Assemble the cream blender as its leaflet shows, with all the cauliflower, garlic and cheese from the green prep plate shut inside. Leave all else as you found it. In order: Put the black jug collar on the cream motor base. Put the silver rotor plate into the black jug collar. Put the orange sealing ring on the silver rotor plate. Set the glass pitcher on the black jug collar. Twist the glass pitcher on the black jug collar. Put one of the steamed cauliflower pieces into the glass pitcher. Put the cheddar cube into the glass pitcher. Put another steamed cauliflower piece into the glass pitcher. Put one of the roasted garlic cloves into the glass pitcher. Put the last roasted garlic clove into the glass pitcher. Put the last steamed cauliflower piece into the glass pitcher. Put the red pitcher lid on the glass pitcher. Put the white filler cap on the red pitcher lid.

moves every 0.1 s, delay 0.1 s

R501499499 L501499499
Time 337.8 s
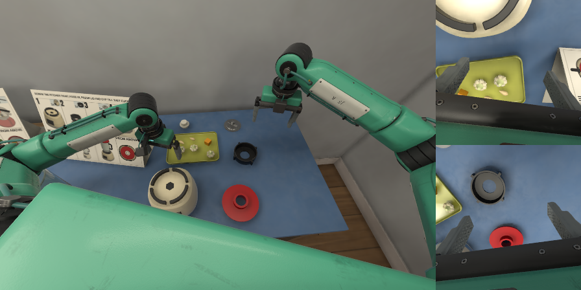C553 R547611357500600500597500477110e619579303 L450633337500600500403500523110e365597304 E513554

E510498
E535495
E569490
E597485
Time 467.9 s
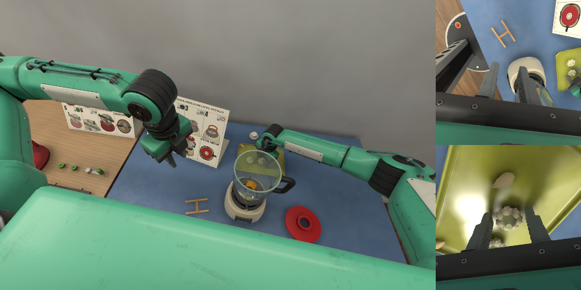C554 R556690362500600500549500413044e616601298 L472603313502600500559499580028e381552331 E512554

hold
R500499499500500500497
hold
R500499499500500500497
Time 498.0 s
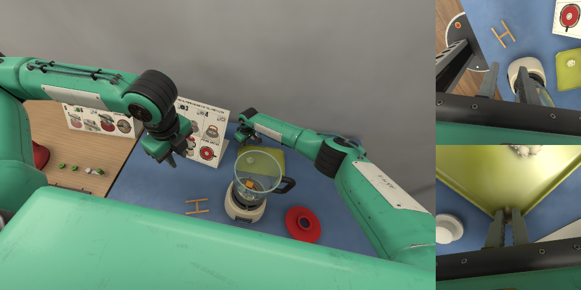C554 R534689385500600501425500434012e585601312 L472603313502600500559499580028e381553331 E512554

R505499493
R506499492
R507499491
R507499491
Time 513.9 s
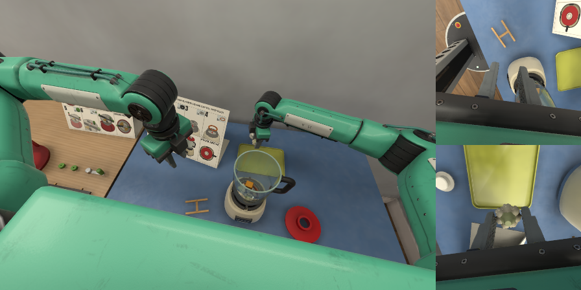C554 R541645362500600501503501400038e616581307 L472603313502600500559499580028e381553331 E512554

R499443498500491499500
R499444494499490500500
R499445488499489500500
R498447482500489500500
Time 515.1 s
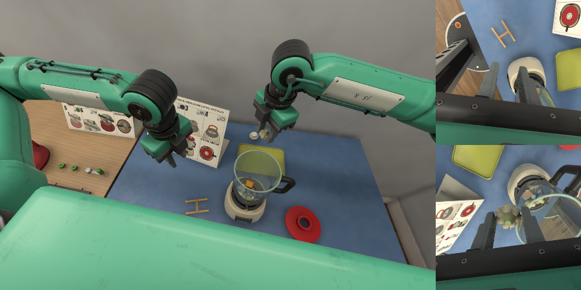C554 R533600326500600501546501411038e623560306 L472603313502600500559499580028e381552332 E512554

R490524455499489501500
R493536465499491501500
R496542480499495500500
R498540492499498500500
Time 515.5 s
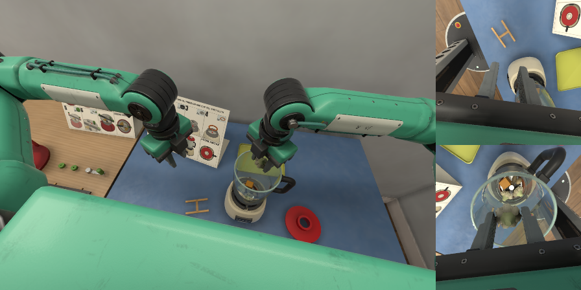C554 R529613309500600501559501419038e621569306 L472603313502600500559499580028e381552332 E512554

R499534498
R499529499
R499521499
R500515499
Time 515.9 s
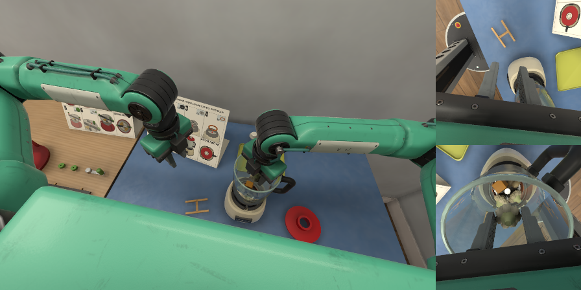C554 R529625309500600500559500419038e621576305 L472603313502600500559499580028e381552331 E512554

R500508499
hold
hold
hold
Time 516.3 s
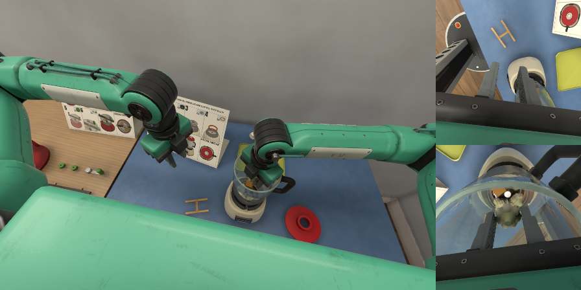C554 R529628309500600500559500419038e621578304 L472603313502600500559499580028e381552332 E512554

R500499499500500500516
hold
hold
hold
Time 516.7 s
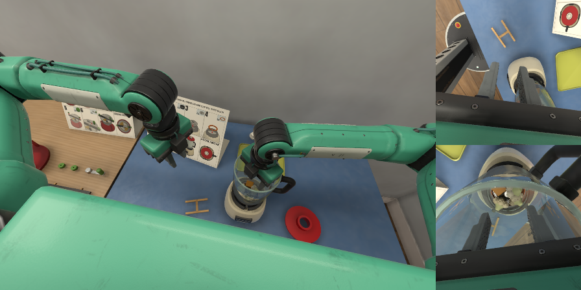C554 R529628309500600500559500419054e621578304 L472603313502600500559499580028e381552332 E512554

hold
hold
R501498498
R500493498
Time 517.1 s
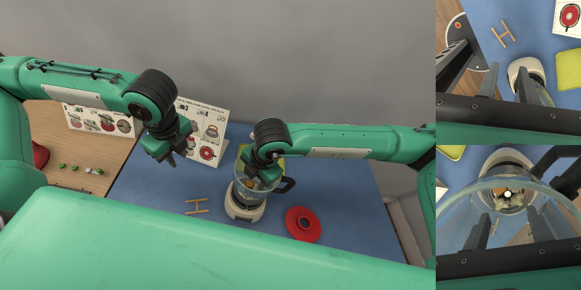C554 R529628309500600500559500419054e621578304 L472603313502600500559499580028e381552332 E512554

R500486499
R500477499
R500470498
R501462498500499500500
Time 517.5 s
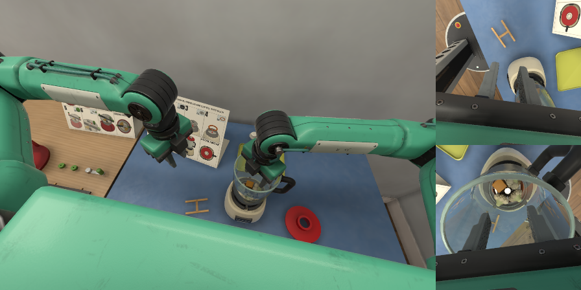C554 R529619309500600500559500419054e621573306 L472603313502600500559499580028e381553332 E512554

R505457498500496500500
R517457499500492500500
R530462499500490500500e527475481
R543475499500488500500e538484468
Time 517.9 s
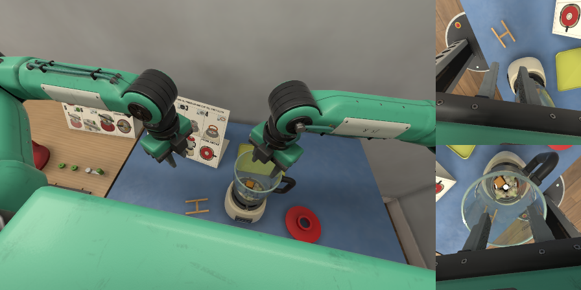C554 R538601309500600500568501427054e627562303 L472603313502600500559499580028e381553331 E512554

R551488498500487500500e544493457
R554496496500488500500
R554498496500488499526
R554500497500488499500
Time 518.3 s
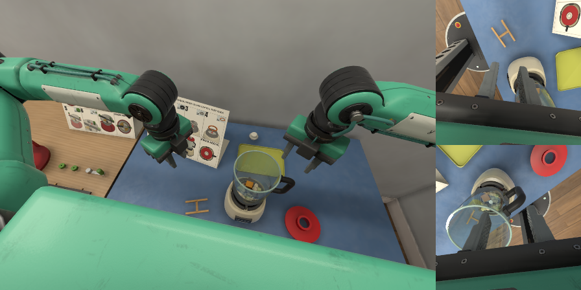C554 R560599308500600500581500441076e645561283 L472604313502600500559499580028e380553332 E512554

R554500499500488500500
R553503498500488500500
R551507497500488499500
R547517494501490499500
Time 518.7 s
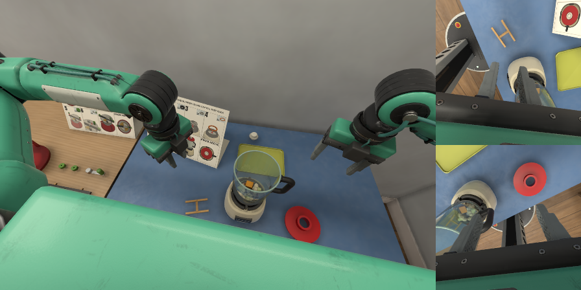C554 R582602308499600500590501456080e657561258 L472604313502600500559499580028e380553332 E512554

R541527492501494499500
R530538488500497499500
R518545485
R506549484
